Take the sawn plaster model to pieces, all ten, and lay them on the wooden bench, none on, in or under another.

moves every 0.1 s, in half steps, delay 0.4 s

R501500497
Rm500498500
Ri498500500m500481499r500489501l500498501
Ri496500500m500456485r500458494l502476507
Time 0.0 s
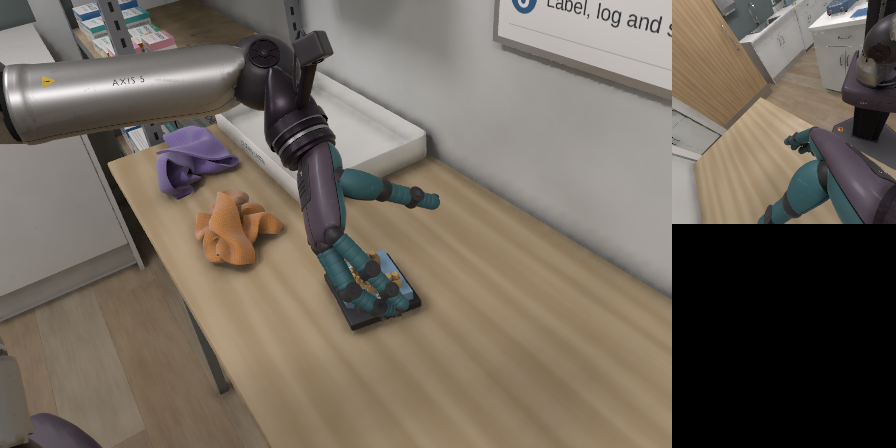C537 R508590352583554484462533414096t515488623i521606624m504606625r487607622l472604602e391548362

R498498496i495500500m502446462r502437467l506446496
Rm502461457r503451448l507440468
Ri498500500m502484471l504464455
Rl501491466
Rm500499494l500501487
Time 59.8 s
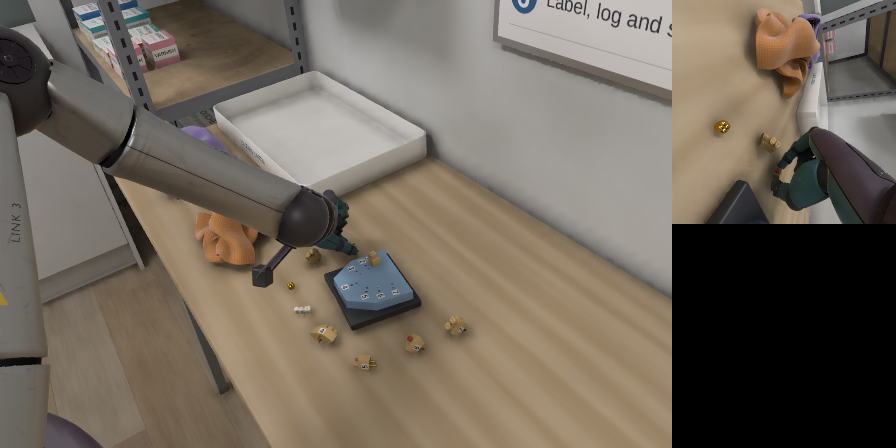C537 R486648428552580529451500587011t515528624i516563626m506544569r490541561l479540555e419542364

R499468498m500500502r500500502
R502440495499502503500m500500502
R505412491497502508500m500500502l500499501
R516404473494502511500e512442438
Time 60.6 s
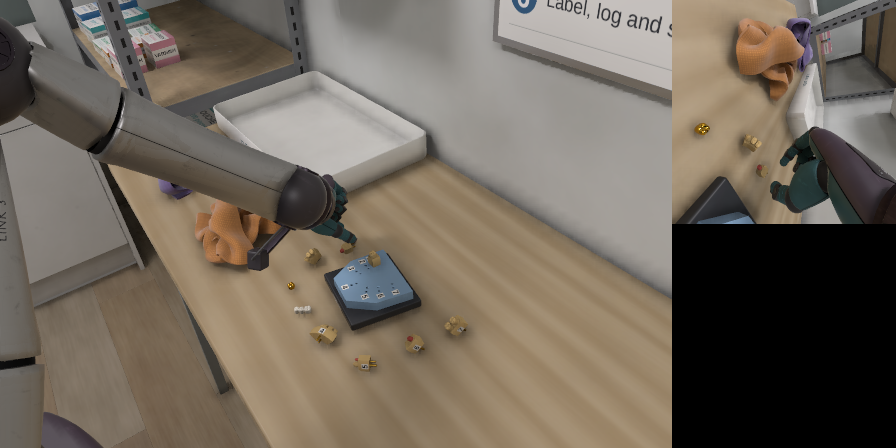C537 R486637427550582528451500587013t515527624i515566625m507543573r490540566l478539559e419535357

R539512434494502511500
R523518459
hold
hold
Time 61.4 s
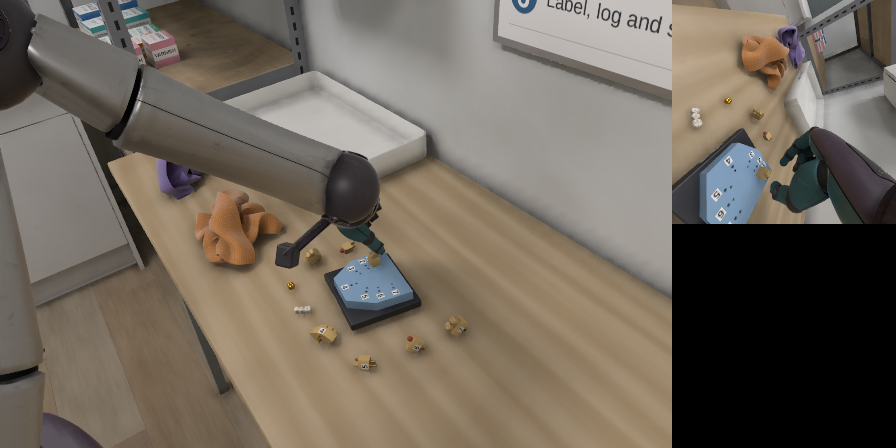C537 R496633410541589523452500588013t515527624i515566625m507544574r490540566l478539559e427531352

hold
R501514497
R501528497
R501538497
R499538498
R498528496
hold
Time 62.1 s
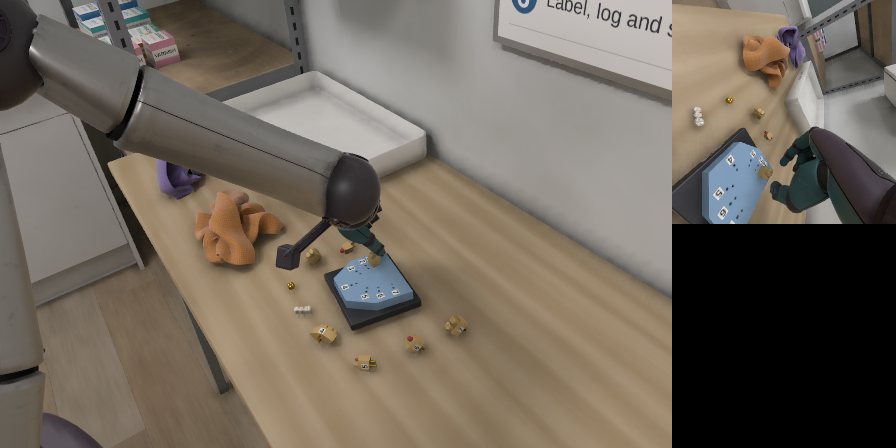C537 R497634409541589523452500588013t515527624i515566625m507544574r490540566l478539559e428532353

R500504496500500500500
hold
hold
hold
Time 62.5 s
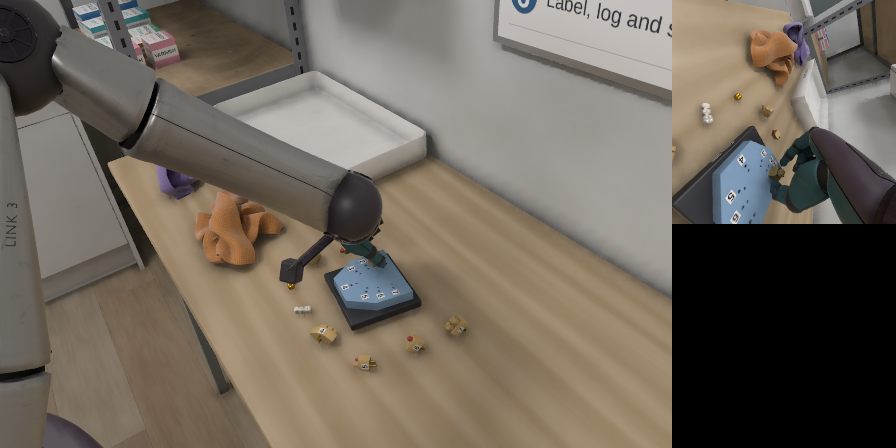C537 R496640409541589522452500588013t515527624i515566625m507544574r490540566l478539559e430534355

Rt500504500i500496500
hold
Rt500504500i500496500
Rt500504500i501496500
Ri501496500
Rt500504500i501496500
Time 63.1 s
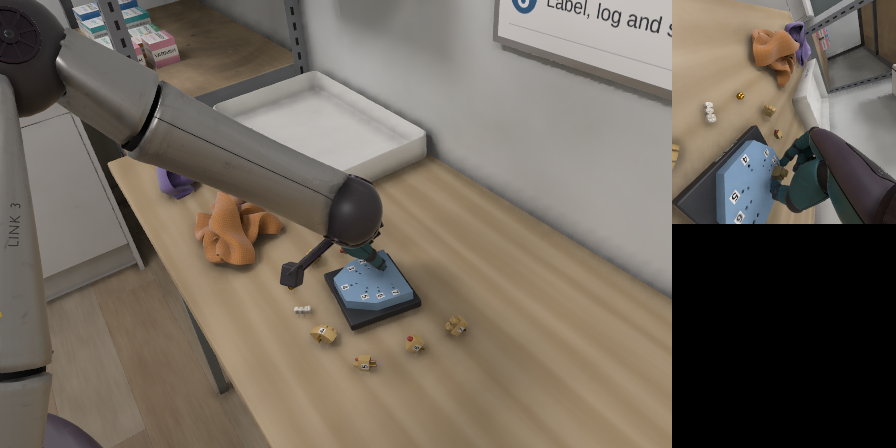C537 R496640409541589522452500588010t515529624i515564625m507544574r490540566l478539559e430534356

Rt500501500i500499500
Rt500505498i500495498m500500499r500501498l501500499
R499496498t500506498i500494498m500500497r500500497l501500497
R499488498t501508498i501493498
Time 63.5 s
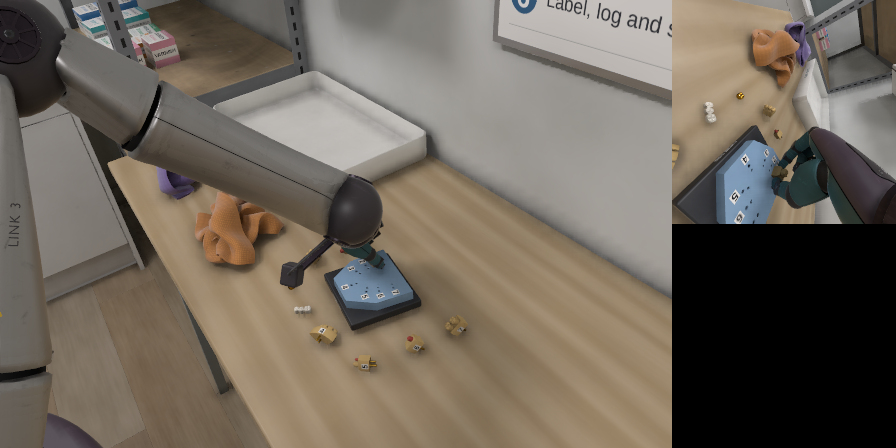C537 R497640409541589522452500588005t515533624i516561626m507544574r490540566l478539559e430534356

R502474499m500500497r500500497l501500497
R502454499m500500497r500500497
R508446518501500497500i501493498m500500497l500500498
R520450550504500494500t500506498m500500497r499501497l500501498
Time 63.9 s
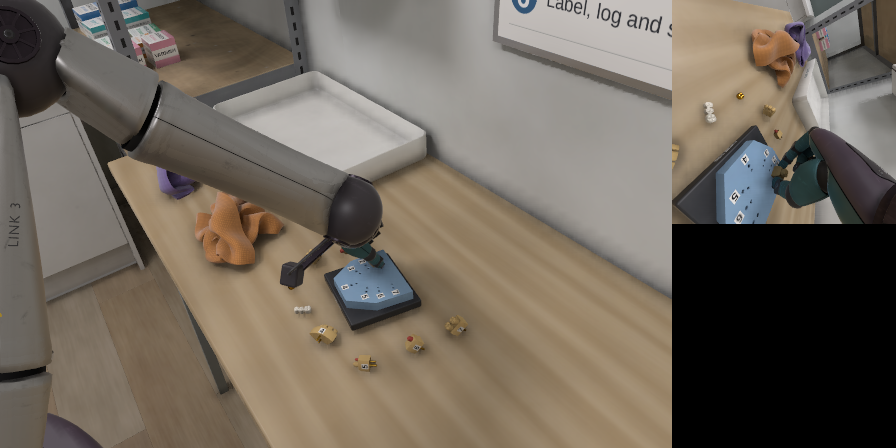C537 R496640409541589522452500588004t515533624i516560625m507544572r491540563l479539557e430534355

R533464584506500489500e497524528
R545480609507500486500m500500497l500501499
R544500618509500485500
R542524613511500484500t501507498m500501498r500501499l500501499
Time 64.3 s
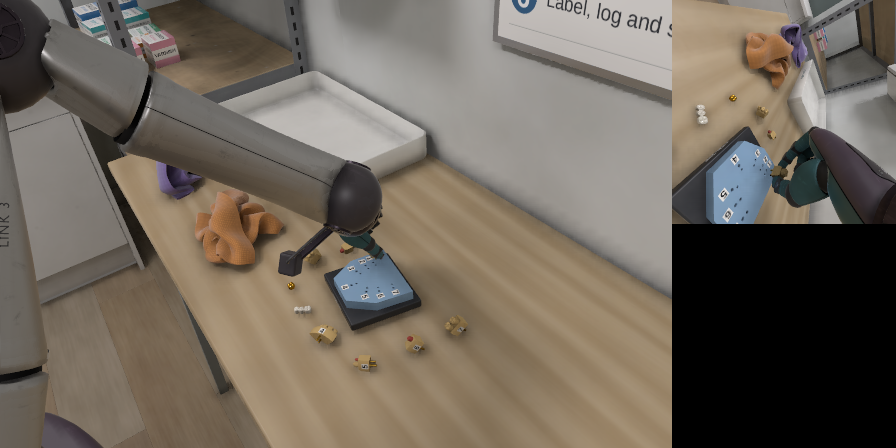C537 R497634411541588523452500588003t515534624i516560625m507544568r491540560l479539555e428531353

R529552588511500484500
R511580550509500485500
R491586515
R475574489504500494500
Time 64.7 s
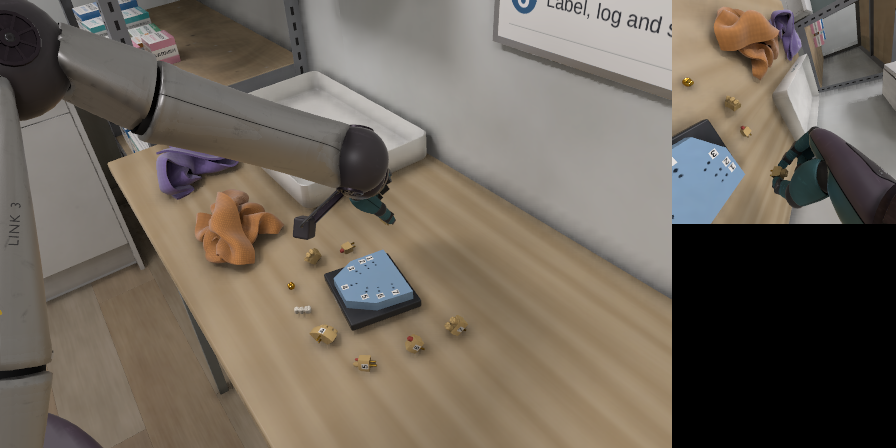C537 R504631428547585525452501588003t515534624i516559625m507544565r490541558l479541553e430539361

R466552478503500497500
R463534477
R471520480
hold
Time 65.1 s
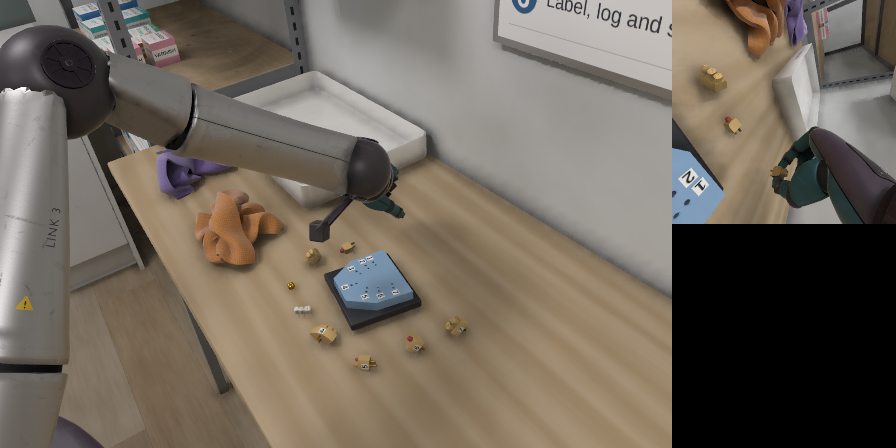C537 R506642436553580529452500588004t515534624i516559625m507545564r490541558l478541552e432546367

R492504493
hold
hold
hold
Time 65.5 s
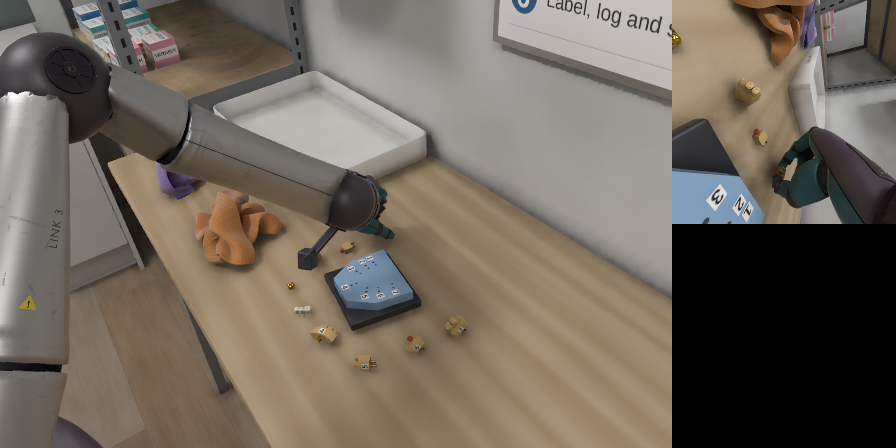C537 R501648434554579529452500588004t515534624i516559625m507545564r490541558l478541552e429547367

Rt501505499i501495499r500501500
R499498498t500502500i500498500
R501496497t500499500i500501500r500499500
R501494497t500497500i500503500r500499500
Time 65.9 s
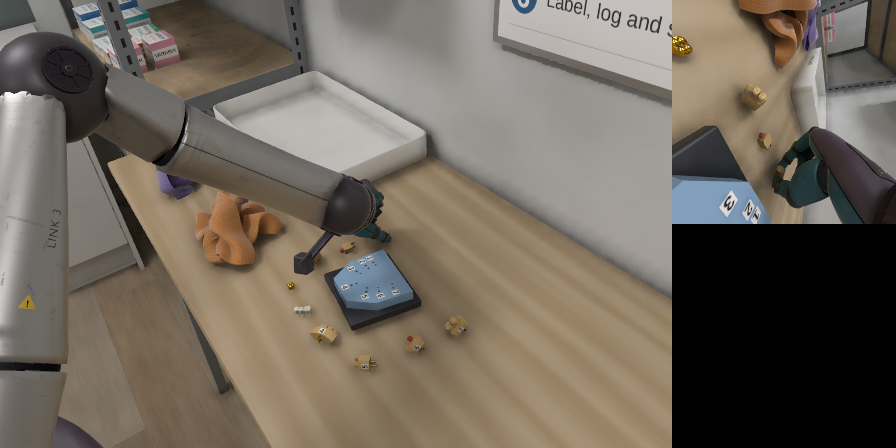C537 R500648433554579529452500588004t515534624i516559625m507545564r490541558l478541552e429546367

R501494497t500495500i499505500
R501490497t500484500i499517500m500500502r500500503l500498502e494500501
R501468497t500482500i499519500m500497505r500499504l500498503
R500442496m500499504l501498503
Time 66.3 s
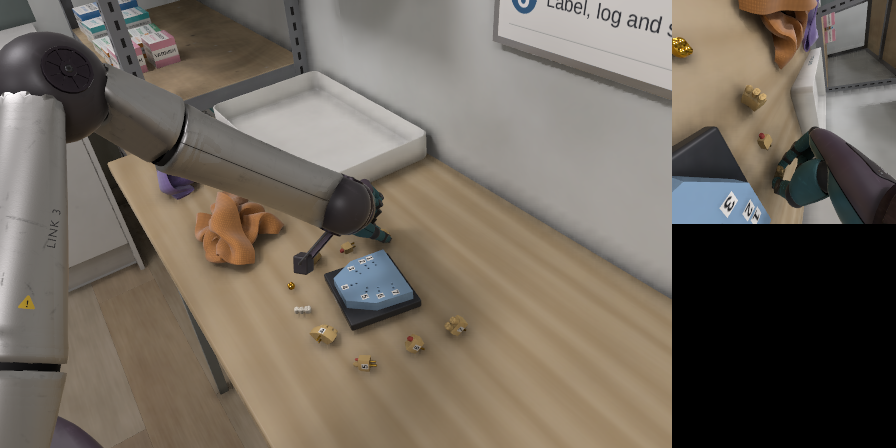C537 R500648433553579529452500588006t515532624i516561626m507545564r490541558l478541552e429546367

R499410487t500493500m499500506r500500502l501499503
R497388473m499501505r500500502
R493380446m500500504r500500502l500500502
R492382418m500500502r500500502e471418410
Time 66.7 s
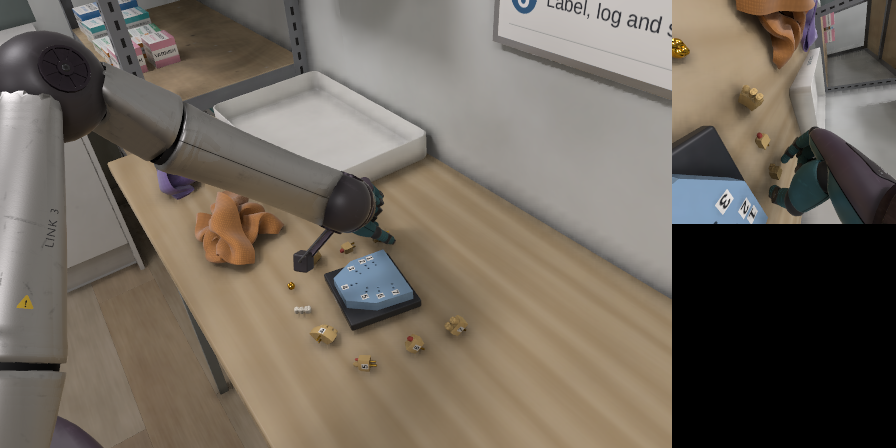C537 R500646433554579529452500588030t515516624i515579626m507543568r490540561l478539555e428544366

R489390397r500500502l500500502
R488400391r500500502
R490420404
R492440424
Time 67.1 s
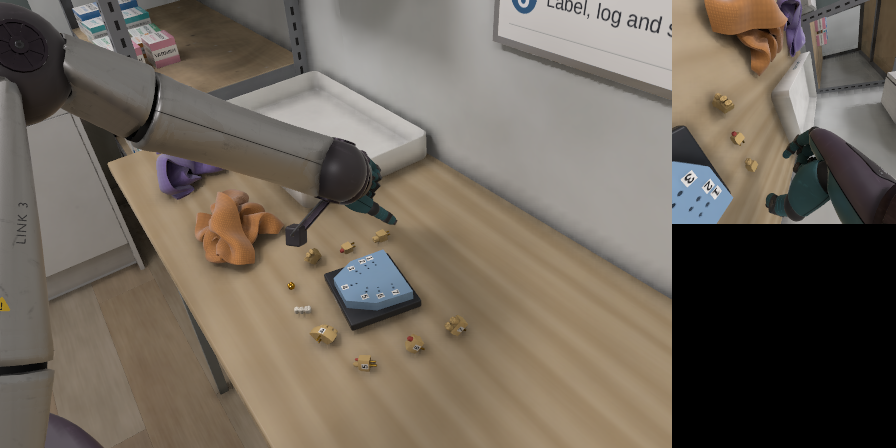C537 R499629429554579530452500588036t515512624i515582626m506544573r490540564l479539558e425533354

R496464451
hold
hold
hold
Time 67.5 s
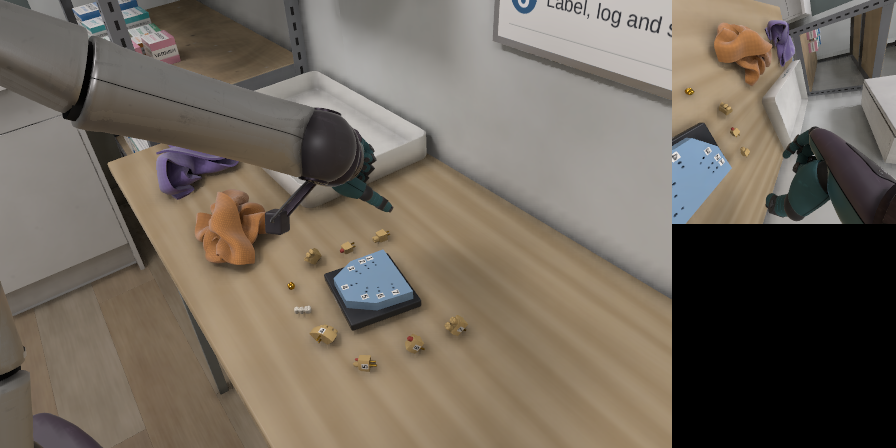C537 R498614413554579530452500588036t515512624i515582626m506544574r490540566l479538559e421522339

hold
hold
hold
R500496496
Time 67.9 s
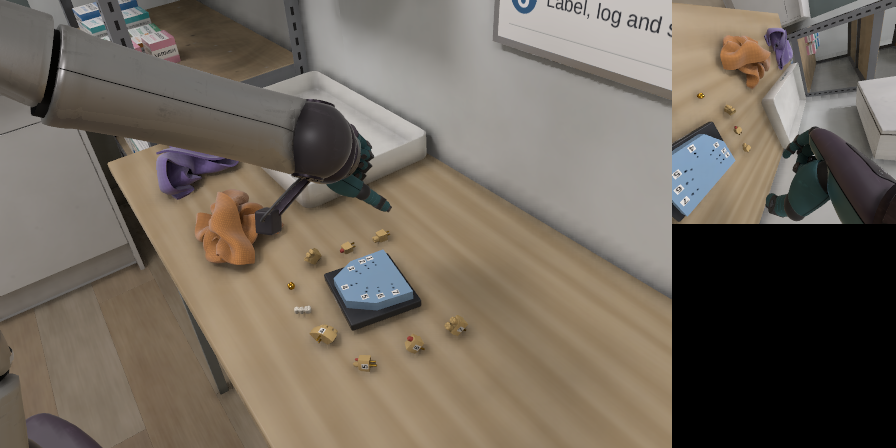C537 R497611409553579529452500588036t515512624i515582626m506544574r490540566l479538559e421520336

hold
hold
hold
hold
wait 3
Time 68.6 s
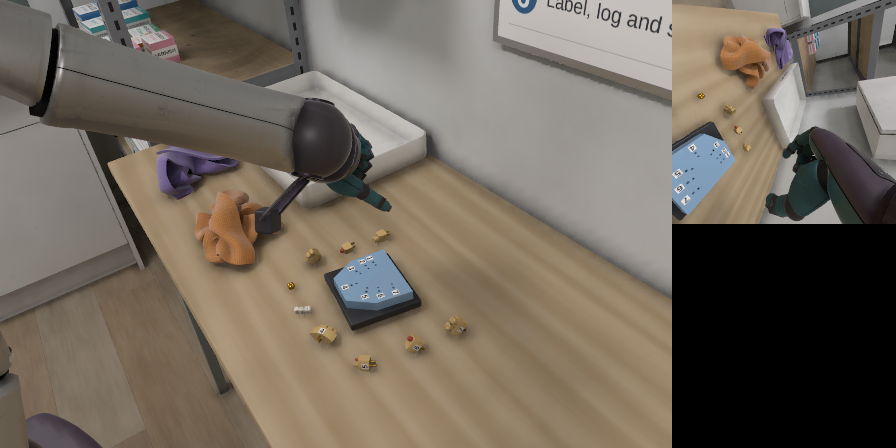C537 R497610409553579529452500588036t515512624i515582626m506544574r490540566l479538559e421520335

hold
hold
hold
hold
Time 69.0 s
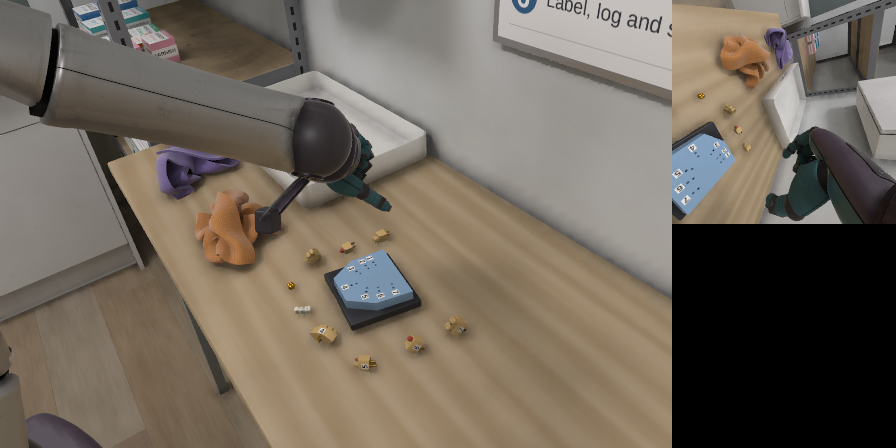C537 R497610409553579529452500588036t515512624i515582626m506544574r490540566l479538559e421520335

hold
hold
hold
hold
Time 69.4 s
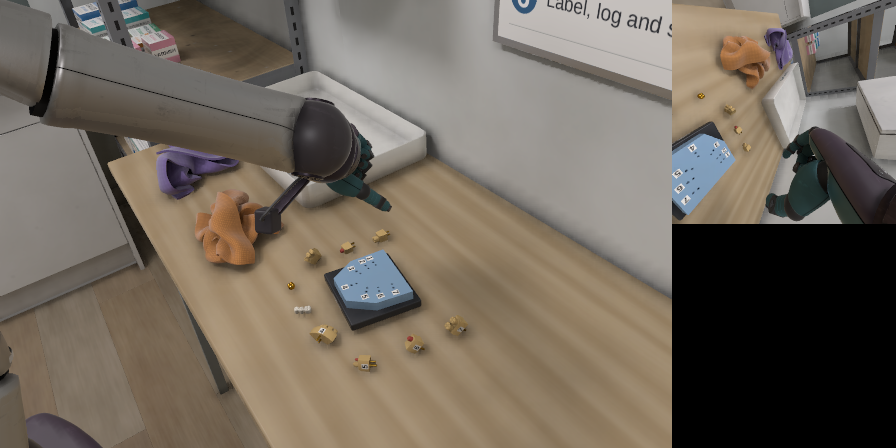C537 R497610409553579529452500588036t515512624i515582626m506544574r490540566l479538559e421520335

done
